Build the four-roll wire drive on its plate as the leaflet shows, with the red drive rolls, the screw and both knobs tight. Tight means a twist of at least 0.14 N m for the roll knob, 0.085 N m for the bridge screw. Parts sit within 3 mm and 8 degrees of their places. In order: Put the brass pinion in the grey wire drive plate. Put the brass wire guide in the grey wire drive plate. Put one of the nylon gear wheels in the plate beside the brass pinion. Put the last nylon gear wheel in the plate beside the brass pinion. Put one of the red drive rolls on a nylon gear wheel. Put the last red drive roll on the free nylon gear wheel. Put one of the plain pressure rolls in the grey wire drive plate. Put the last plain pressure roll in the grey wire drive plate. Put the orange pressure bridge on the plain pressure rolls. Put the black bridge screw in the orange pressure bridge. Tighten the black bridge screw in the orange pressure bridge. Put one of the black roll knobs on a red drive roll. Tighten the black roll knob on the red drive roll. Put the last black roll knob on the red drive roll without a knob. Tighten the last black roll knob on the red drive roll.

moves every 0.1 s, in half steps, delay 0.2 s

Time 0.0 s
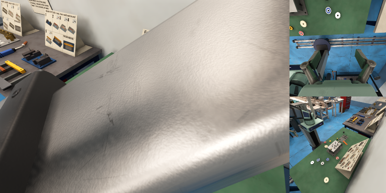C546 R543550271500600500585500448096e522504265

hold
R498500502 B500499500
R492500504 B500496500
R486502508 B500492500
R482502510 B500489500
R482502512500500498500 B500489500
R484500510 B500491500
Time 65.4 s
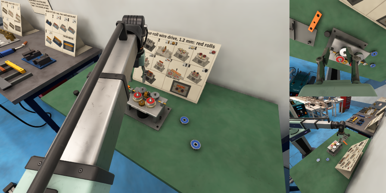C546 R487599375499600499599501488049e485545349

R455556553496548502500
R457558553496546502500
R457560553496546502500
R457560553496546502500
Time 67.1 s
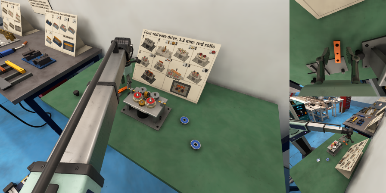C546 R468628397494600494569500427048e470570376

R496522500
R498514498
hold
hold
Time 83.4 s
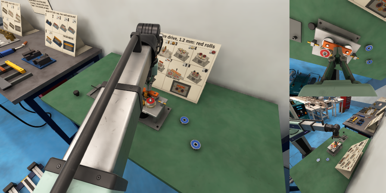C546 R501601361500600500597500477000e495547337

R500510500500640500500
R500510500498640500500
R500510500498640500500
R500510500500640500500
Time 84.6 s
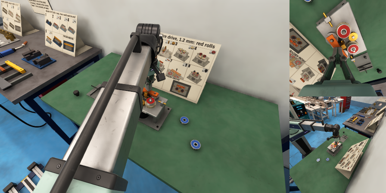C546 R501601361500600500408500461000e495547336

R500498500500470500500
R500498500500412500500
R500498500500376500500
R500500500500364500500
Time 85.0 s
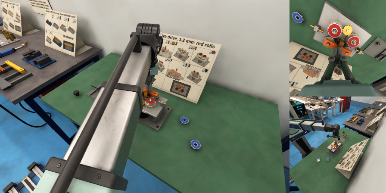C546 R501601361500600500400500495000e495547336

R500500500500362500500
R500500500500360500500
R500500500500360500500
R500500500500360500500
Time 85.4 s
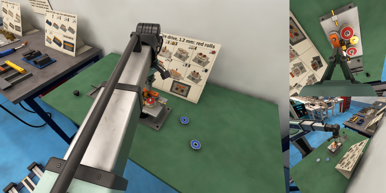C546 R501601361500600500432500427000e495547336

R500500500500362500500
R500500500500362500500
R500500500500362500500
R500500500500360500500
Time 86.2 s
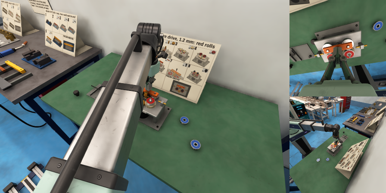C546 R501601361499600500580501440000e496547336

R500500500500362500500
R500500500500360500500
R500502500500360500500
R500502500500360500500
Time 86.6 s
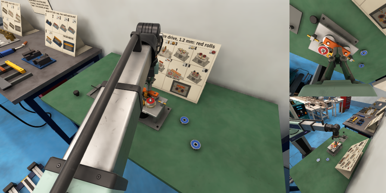C546 R501600361500600500598500519000e495547336

R500500500500362500500
R500500500500362500500
R500500500500360500500
R500500500500360500500
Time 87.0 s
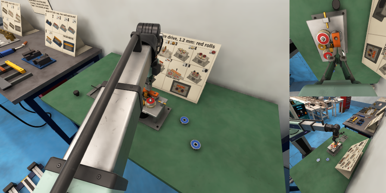C546 R501601361500600500551500586000e495547337

R500500500500360500500
R500500500500362500500
R500500500500362500500
R500502500500368500500
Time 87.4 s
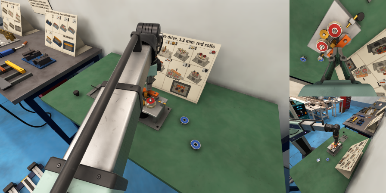C546 R501601361500600500470500595000e495547337

R500506500500406500500
R500510500
R500510500
hold
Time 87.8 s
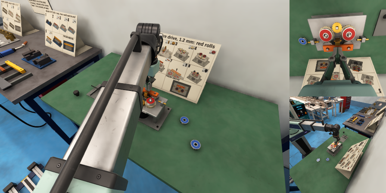C546 R501601361500600500412500548000e495547337

hold
R500510500500548500500
R500510500500594500500
R500510500500630500500
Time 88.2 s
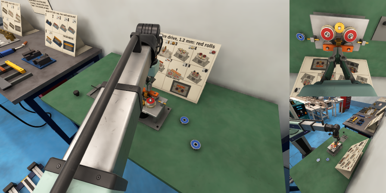C546 R501601361500600500409500542000e495547337

R500510502500638500500
R500510502500640500500
R500510502500642500500
R500510502500642500500
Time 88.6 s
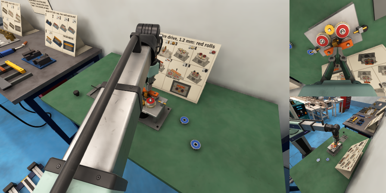C546 R501601361500600500452500587000e495547336

R500510502500642500500
R502510500500642502500
R502510500500642502500
R502510500500642502500
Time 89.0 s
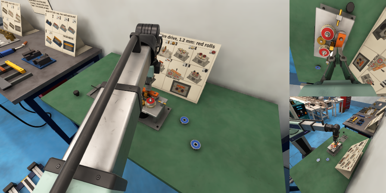C546 R501601361501600500532500595000e495547337

R502510500498642500500
R502510500498642500500
R502510500498642500500
R502510500500642500500
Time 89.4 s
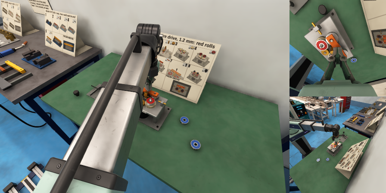C546 R501601361500600500592500539000e495547336

R500510500500642500500
R500510500500642500500
R500510500498642500500
R500510498498642502500
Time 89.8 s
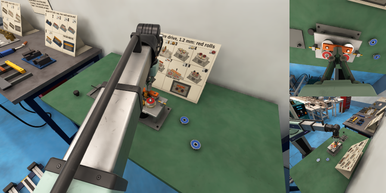C546 R501601361500600500591500458000e495548337

R500510498500642502500
R500510498500642500500
R500510498500642500500
R500510498498642500500
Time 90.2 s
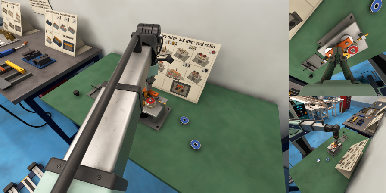C546 R501601361500600500529500404000e496548337

R500510500500642502500
R500510500500642500500
R500510500500642500500
R500510500498642500500
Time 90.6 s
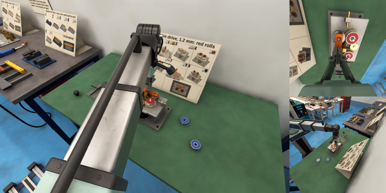C546 R501601361500600501449501414000e495548336

R500508500500634502500
R500504500500596500500
R500498500500544500500
R500498500500470500500
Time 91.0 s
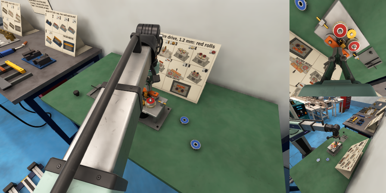C546 R501601361500600500402500480000e495548336

R500498500500414500500
R500498500500378500500
R500500500500364500500
R500500500500362500500
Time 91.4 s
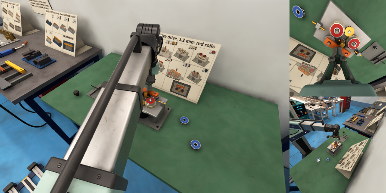C546 R501601361500600501402500479000e495547336

R500500500500360500500
R500500500500360500500
R500500500500360500500
R500500500500362500500
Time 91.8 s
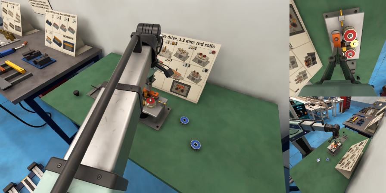C546 R501601361500600501449500414000e495547336

R500500500500362500500
R500500500500362500500
R500500500500360498500
R500500500500360498500
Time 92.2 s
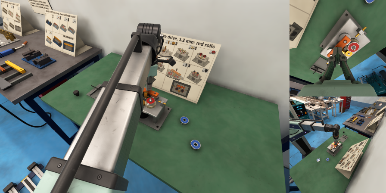C546 R501601361499600500529501404000e496547336

R498500500500360500500
R500500500500362500500
R500500500500362500500
R500500500500362500500
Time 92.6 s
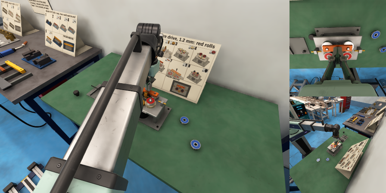C546 R501601361500600500591500458000e495547336

R500500500500360500500
R500502500500360500500
R500502500500360500500
R500500500500362500500
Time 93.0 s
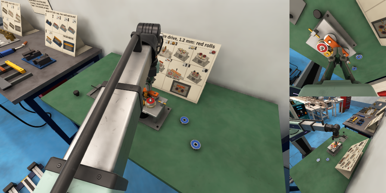C546 R501601361500600500592500539000e496547337

R500500500500362500500
R500500500500360500500
R500500500500360500500
R500500500500360500500
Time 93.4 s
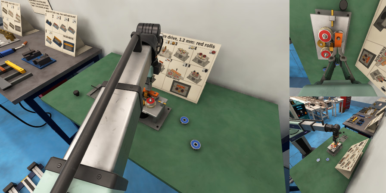C546 R501601361500600500532501595000e495547337

R500500500502362500500
R500500500502362500500
R500502500500368500500
R500506500500406500500
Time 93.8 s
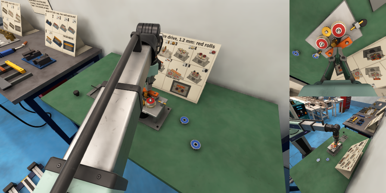C546 R501601361500600500451500587000e495547337

R500510500
R500510500
R500510500500498500500
hold
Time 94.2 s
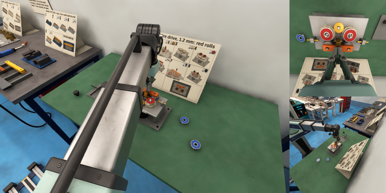C546 R501601361500600500410500543000e495548336

hold
R500510500500548500500
R500510500500594500500
R500510500500630500500
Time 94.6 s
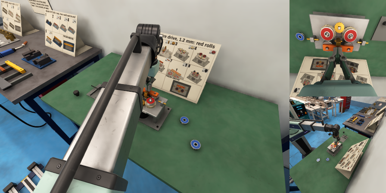C546 R501601361500600501410500543000e495548336

R500510500498640500500
R500510500498642500500
R500510500498642500500
R500510500500642500500
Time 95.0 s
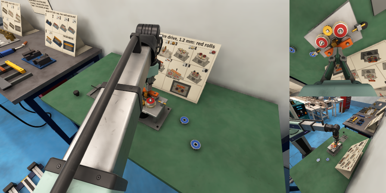C546 R501601361500600500461500592000e495548336

R500510500500642500500
R500510500500642500500
R500510500500642500500
R500510500500642502500
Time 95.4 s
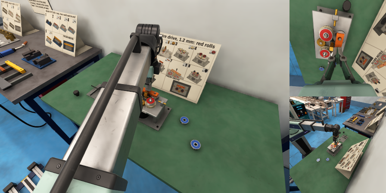C546 R501601361500600500542500591000e495548337

R500510500500642502500
R500510500500642502500
R500510500498642500500
R500510500498642500500
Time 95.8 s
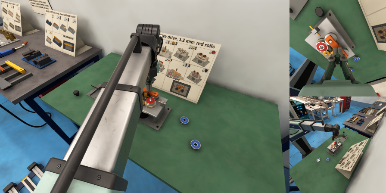C546 R501601361500600500596500529000e495548336

R500510500498642500500
R500510500500642500500
R500510500500642500500
R500510500500642502500
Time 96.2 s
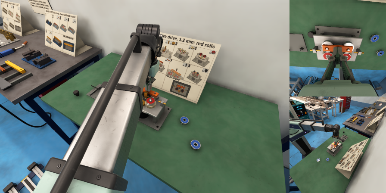C546 R501601361500600500586500448000e495548337

R500510500500640502500
R500510500500640502500
R500510500500642500500
R500510500500642500500
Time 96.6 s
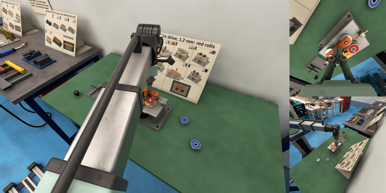C546 R501601361500600500519500402000e496548337

R500510500500642500500
R500510500500642500500
R500510500500642500500
R500510500500642500500
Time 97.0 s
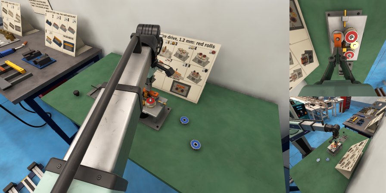C546 R501601361500600501440501420000e495548336

R500508500500634502500
R500504500500596502500
R500498500498544500500
R500498500498472500500
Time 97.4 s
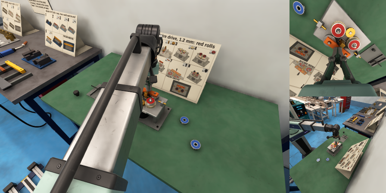C546 R501601361500600501401500488000e495548336

R500498500500414500500
R500498500500378500500
R500500500500364500500
R500500500500360500500
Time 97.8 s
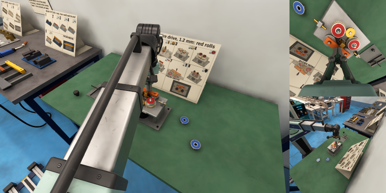C546 R501601361500600500405500470000e495547336

R500500500500360500500
R500500500500360500500
R500500500500362500500
R500500500500362500500
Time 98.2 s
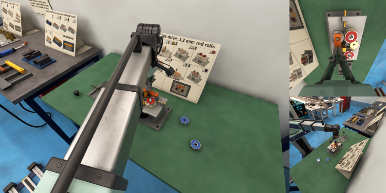C546 R501601361500600500458500409000e495547336

R500500500500362500500
R500500500500360500500
R500500500500360500500
R500500500500360500500
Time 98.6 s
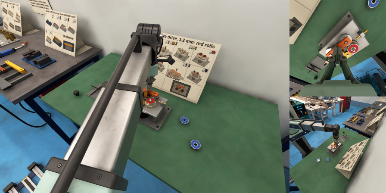C546 R501601361500600500539500408000e495547336

R500500500500362500500
R500500500500362500500
R500500500500362500500
R500502500500360500500
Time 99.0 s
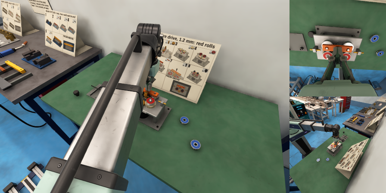C546 R501601361500600500595500468000e496547336

R500502500500360500500
R500500500500360500500
R500500500500360498500
R500500500500362498500
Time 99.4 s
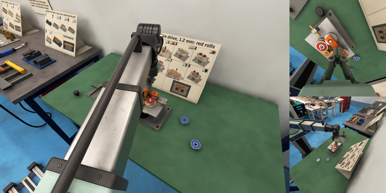C546 R501601361499600500587501549000e496547337

R500500500500362500500
R500500500500362500500
R500500500500360500500
R500500500500360500500
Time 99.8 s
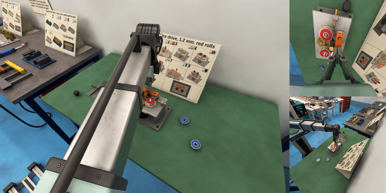C546 R501601361500600500522500597000e495547337

R500500500500360500500
R500500500500362500500
R500502500500368500500
R500506500500408500500
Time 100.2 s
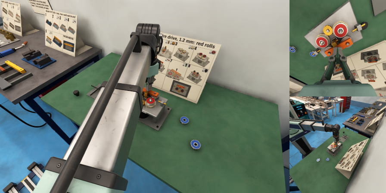C546 R501601361500600500442500582000e495547337

R500510500500452500500
R500510500
hold
hold
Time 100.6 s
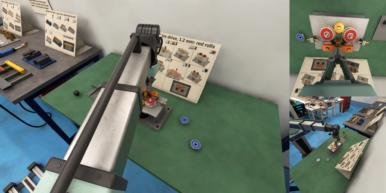C546 R501601361501600500410500543000e495548336

R500510500500548500500
R500510500500594500500
R500510500500630500500
R500510500500638502500
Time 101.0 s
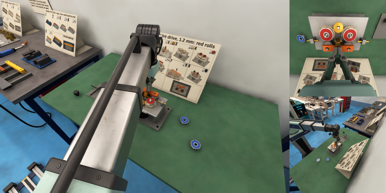C546 R501601361501600501416500554000e495548336

R500510500500642502500
R500510500498642502500
R500510500498642500500
R500510500498642500500
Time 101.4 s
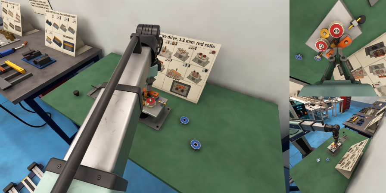C546 R501601361500600501481499598000e495548336

R500510500500642500500
R500510500500642500500
R500510500500642500500
R500510500498642500500
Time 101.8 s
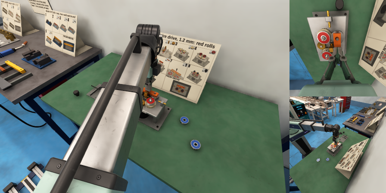C546 R501602361500600500560500580000e495548337

R500510500498642502500
R500510500500642502500
R500510500500642500500
R500510500500642500500
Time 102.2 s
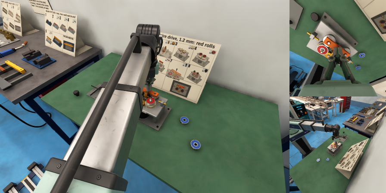C546 R501602361500600500600500509000e495548337

R500510500498642500500
R500510500500642502500
R500510500500642500500
R500510500500642500500
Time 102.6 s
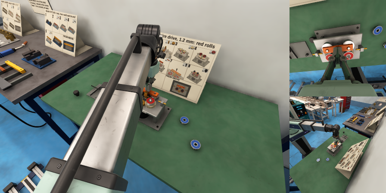C546 R501602361500600500573500432000e495548337

R500510500498642500500
R500510500500642502500
R500510500500642502500
R500510500500640500500
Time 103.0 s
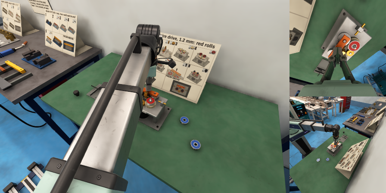C546 R501602361500600500498500400000e495548337

R500510500498640500500
R500510500498642500500
R500510500500642500500
R500508500500634500500
